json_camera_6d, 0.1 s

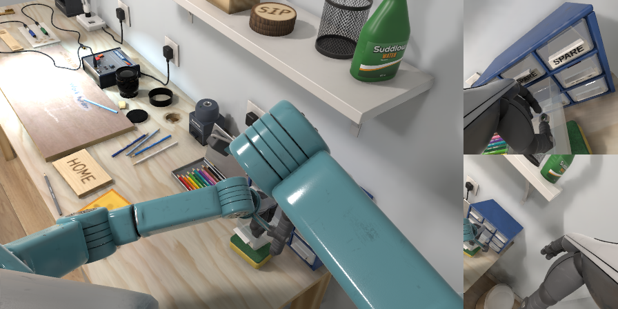R 104 95 570, -6 75 66, 79 -36 49, 96, tips 15 -12 123, 21 106 124, 4 106 125. L 77 171 1013, 3 74 67, -50 59 -63, 10, tips 17 -29 106, 17 -64 108, 6 -44 70. Camera 863, 6 -75 -66
{"right": {"position": [0.104, 0.095, 0.570], "rotation": [-0.604, -0.556, 0.570, 0.794, -0.362, 0.488], "gripper": 0.096, "thumb": [0.015, -0.012, 0.123], "index": [0.021, 0.106, 0.124], "middle": [0.004, 0.106, 0.125]}, "left": {"position": [0.077, 0.171, 1.013], "rotation": [0.863, 0.316, -0.395, -0.504, 0.591, -0.630], "gripper": 0.010, "thumb": [0.017, -0.029, 0.106], "index": [0.017, -0.064, 0.108], "middle": [0.006, -0.044, 0.070]}}

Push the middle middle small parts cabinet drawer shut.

{"right": {"position": [0.103, 0.095, 0.569], "rotation": [-0.604, -0.556, 0.571, 0.794, -0.362, 0.488], "gripper": 0.096, "thumb": [0.015, -0.012, 0.123], "index": [0.021, 0.106, 0.124], "middle": [0.004, 0.106, 0.125]}, "left": {"position": [0.073, 0.163, 1.001], "rotation": [0.863, 0.316, -0.394, -0.504, 0.590, -0.631], "gripper": 0.010, "thumb": [0.017, -0.030, 0.107], "index": [0.018, -0.064, 0.107], "middle": [0.006, -0.044, 0.074]}}
